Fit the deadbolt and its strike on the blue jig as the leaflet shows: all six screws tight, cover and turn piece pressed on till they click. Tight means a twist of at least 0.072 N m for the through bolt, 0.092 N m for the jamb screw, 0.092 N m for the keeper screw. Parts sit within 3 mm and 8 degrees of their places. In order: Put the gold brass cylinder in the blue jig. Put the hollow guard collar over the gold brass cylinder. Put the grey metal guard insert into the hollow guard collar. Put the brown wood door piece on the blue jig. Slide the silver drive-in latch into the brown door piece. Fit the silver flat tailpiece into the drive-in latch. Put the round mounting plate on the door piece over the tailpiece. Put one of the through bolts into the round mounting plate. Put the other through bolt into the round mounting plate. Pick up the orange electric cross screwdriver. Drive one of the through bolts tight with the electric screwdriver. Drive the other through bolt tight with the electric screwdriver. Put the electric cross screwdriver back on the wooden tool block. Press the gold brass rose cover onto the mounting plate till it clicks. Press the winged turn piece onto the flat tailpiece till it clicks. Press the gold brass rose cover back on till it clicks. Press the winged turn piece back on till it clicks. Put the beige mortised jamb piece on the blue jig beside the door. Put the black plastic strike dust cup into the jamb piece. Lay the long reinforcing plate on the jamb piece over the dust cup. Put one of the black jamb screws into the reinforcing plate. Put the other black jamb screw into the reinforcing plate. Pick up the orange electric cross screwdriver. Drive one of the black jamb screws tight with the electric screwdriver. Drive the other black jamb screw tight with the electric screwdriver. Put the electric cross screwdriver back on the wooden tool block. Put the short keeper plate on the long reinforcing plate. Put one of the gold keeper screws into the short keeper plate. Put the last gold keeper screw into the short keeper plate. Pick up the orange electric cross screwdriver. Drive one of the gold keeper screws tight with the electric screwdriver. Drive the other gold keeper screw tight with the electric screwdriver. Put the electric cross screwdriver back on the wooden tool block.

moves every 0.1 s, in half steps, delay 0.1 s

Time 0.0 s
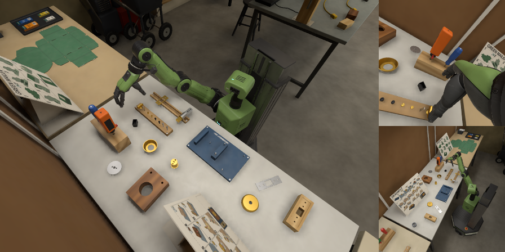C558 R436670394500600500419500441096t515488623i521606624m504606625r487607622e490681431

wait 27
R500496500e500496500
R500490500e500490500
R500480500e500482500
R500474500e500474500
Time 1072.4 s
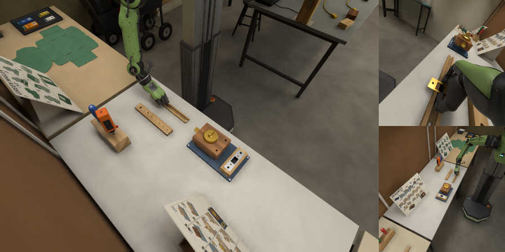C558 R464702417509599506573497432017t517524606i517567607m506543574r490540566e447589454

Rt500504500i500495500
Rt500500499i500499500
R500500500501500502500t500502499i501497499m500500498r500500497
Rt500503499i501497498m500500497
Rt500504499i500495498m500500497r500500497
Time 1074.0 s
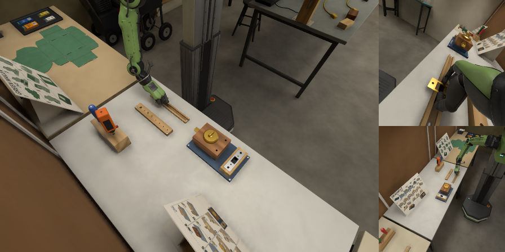C558 R464702417509599507574498432014t517526607i517566608m506544565r490542558e447589454

R503486501e501488502
R500476500e501478502
R500476500e501478502
hold
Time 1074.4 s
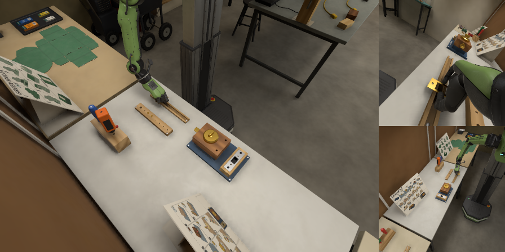C558 R464699417509599507573498432014t517526607i517566608m506544565r490542558e447585454

hold
hold
hold
hold
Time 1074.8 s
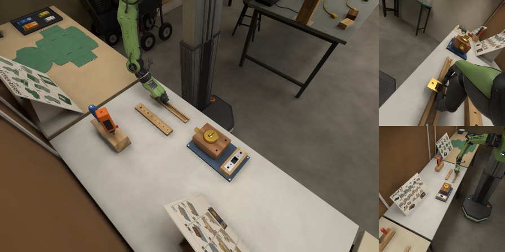C558 R464698417509599507573498432014t517526607i517566608m506544565r490542558e447585454

hold
hold
hold
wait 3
R503494495499498496500
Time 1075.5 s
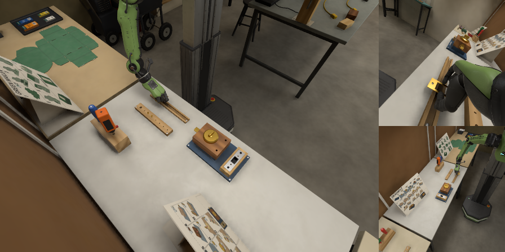C558 R464698417509599507573498432014t517526607i517566608m506544565r490542558e447585454

R507486489500496494500
R513476481501492489500
R517468474500490485500
R521462468501488483500
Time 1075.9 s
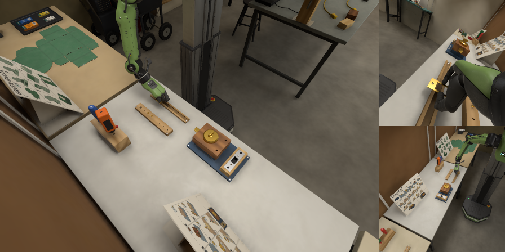C558 R466695414514599507576494435014t517526607i517566608m506544565r490542558e446584452

R525460467503488482500
R525458467503488482500
R523458467503488482500
R525458467503488484500
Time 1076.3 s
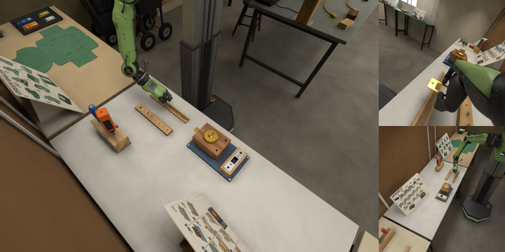C558 R472685406527596511580484442014t517526607i517566608m506544565r490542558e446580443

R526458464503488484500
R528458462503490484500
R528458462503490484500
R528460464501490485500
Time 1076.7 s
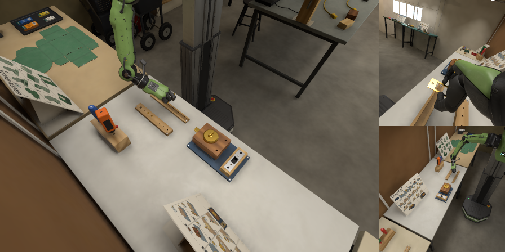C558 R478678400535593515582477448014t517526607i517566608m506544565r490542558e447577437

R528462464502490487500
R529462466502492487500
R527464466503492489500
R521472474501494491500
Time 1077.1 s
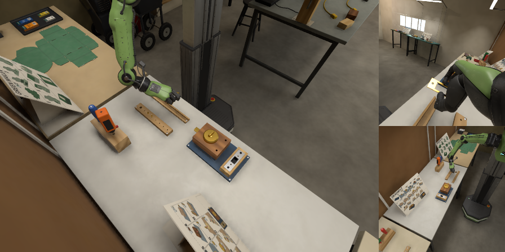C558 R484669392543588520583470453014t517526607i517566608m506544565r490542558e449575429

R514482483500496494500
R508492493
hold
hold
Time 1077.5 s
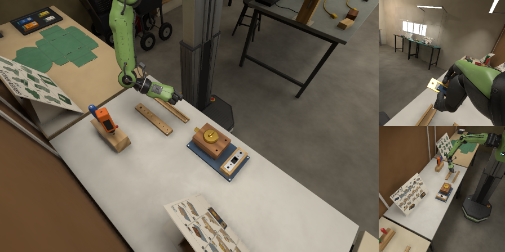C558 R487666389545587521583468455014t517526607i517566608m506544565r490542558e450575427

hold
B502500500
B509500500
B520500500
R503500497 B532500500
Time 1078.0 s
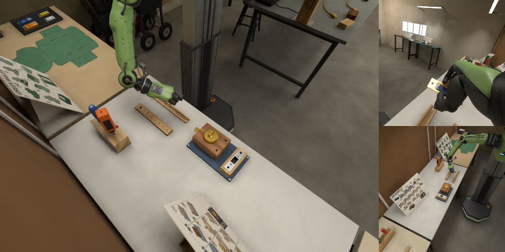C558 R488666388545587520583467455014t517526607i517566608m506544565r490542558e453575425

B542500500
B550500500
B557500500
B563500499
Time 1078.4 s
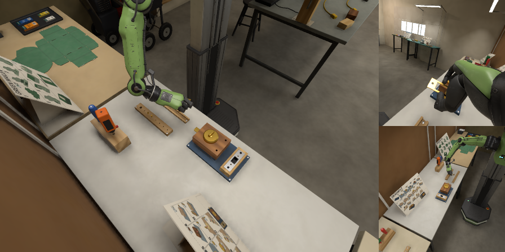C558 R499666377545587520583467455014t517526607i517566608m506544565r490542558e463575415

B567500499
B570500499
B570500500
B569500500
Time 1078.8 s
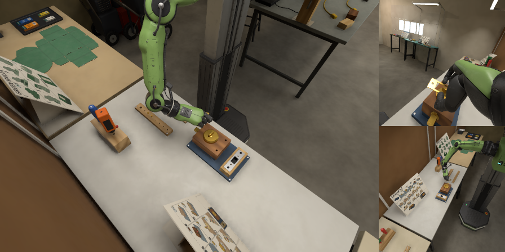C558 R518666358545587520583467455014t517526607i517566608m506544565r490542558e482575396

B566500500
B562500499
B555500499
B547500499
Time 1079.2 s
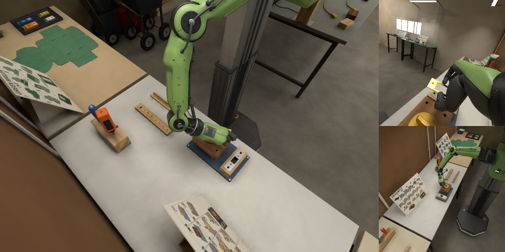C558 R540666336545587520583468454014t517526607i517566608m506544565r490542558e506575373

B539500500
Rt498502499i501494498r499501499 B528500500
B517500500
B507500500
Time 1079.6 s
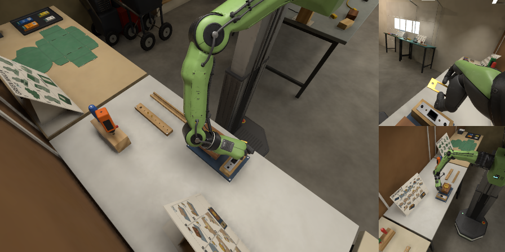C558 R551666326545587521583468454014t517526607i517566608m506544565r490543557e515575364

hold
hold
hold
hold
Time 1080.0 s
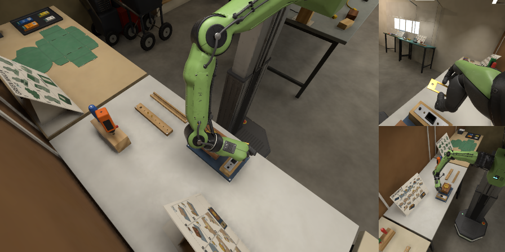C558 R551666326545587520583467454014t516526607i517566608m506544565r489543557e515575364

hold
R500504500501502504500
R499510503500502506500
R501518502499504511500
